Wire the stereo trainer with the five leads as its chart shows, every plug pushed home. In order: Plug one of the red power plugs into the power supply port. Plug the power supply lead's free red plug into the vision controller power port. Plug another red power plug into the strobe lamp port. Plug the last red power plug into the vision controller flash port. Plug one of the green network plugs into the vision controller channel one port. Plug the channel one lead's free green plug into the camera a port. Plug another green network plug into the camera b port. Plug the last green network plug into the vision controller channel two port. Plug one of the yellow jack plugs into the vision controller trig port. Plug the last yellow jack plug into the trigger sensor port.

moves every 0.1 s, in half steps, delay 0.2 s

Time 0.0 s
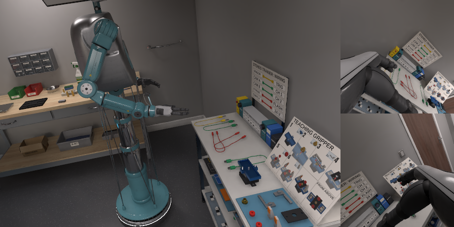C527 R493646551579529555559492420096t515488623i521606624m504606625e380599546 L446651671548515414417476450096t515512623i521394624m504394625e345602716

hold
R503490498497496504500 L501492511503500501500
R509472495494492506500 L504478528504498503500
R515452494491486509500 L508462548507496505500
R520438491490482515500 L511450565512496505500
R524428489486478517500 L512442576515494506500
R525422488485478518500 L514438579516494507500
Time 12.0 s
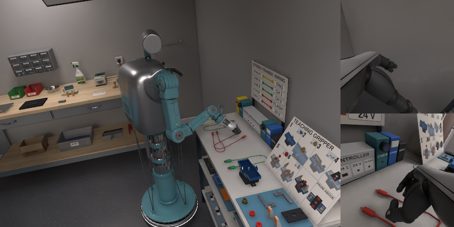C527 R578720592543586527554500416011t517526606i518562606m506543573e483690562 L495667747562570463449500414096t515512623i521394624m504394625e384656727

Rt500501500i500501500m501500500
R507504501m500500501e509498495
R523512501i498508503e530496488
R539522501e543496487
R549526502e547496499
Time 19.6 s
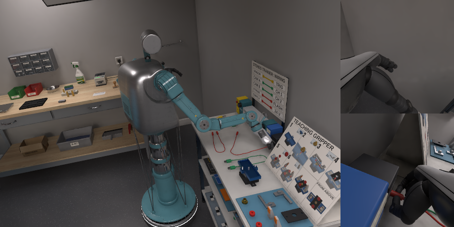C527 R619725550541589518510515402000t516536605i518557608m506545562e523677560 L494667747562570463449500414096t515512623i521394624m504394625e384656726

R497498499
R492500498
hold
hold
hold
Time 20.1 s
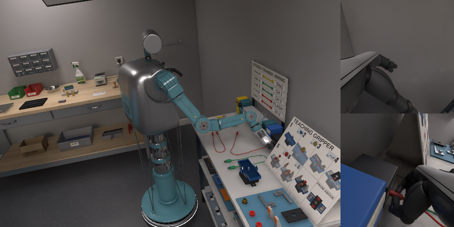C527 R618725550542589518511515402000t518536606i518556608m506545562e522678559 L495667747562570463449500414096t515512623i521394624m504394625e384656726

R500500500
R502500499t502519488i504481487
Rt501507496i502493496
R502500499t500499500i500501500
hold
Rt500498500i499502500
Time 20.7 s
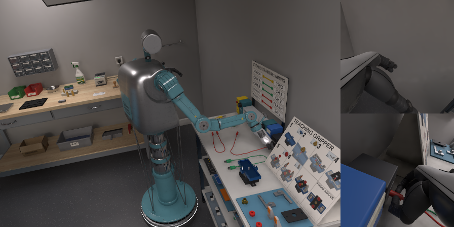C527 R618725549542589518511515402001t517535606i519556608m506545562e522678559 L495667747562570463449500414096t515512623i521394624m504394625e384656726

Rt500497500i499502500
Rt500494500i499506499m500499502
Rt500492500i499509499m500499506
Rt500495500i499506499
Rt500499500m500500506
R497496499m500500506
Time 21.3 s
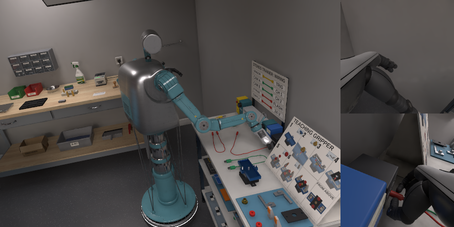C527 R618725549542589518511515402010t517529606i518563608m506544564e522678559 L495667747562570463449500414096t515512623i521394624m504394625e384656726

R483484498m500500505
R469470497t500501500m500500504
R458464498500498500500e462516473
R455466505499492498500
R453478522499482498500
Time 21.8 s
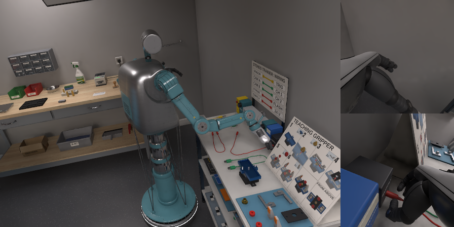C527 R615722549542589518511515402013t517527606i517566607m506544573e519679558 L495667747562570463449500414096t515512623i521394624m504394625e384656726

R453490540498474497500
R454500553498468497500
R455506559497464495500
R455506559499462494500
R455506559497462495500e451504474
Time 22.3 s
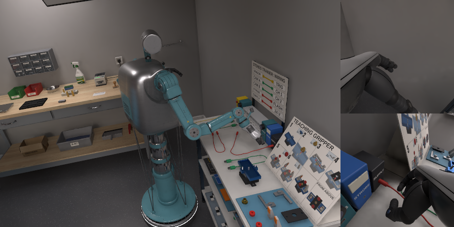C527 R602717558540588525532512406012t517528606i517566607m506544574e503685551 L495667747562570463449500414096t515512623i521394624m504394625e384656727

R457506558498462497500
R458508560498462497500
R458506560499462494500
R456506561499462494500
R455506559499464494500e474492473
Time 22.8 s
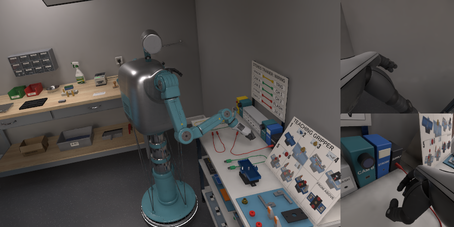C527 R590719575534587535562507422012t517528606i517566607m506544574e491685546 L495667747562570463449500414096t515512623i521394624m504394625e384656726

R457506558497464495500e478492473
R459506557498464497500e483492478
R461506556498464497500e487492480
R464504550500468496500e490492483
R471504539500474496500e495494487
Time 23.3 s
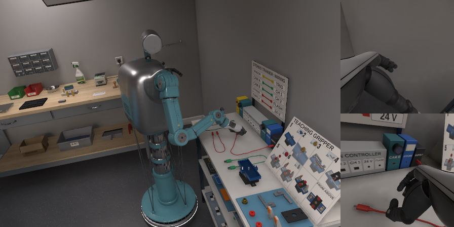C527 R579720589526587542583503444012t517528606i517566607m506544574e486684541 L495667747562570463449500414096t515512623i521394624m504394625e384656726

R483502523499486498500e500496491
Re501498497
hold
hold
hold
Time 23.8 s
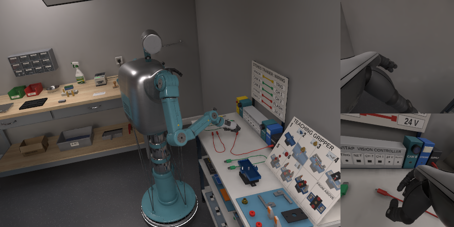C527 R573721598520587546592500460012t517528606i517566607m506544574e485683538 L495667747562570463449500414096t515512623i521394624m504394625e384656726

R515510510
R530518520500502500500
R538524527
R539526529502504499500
R532528524
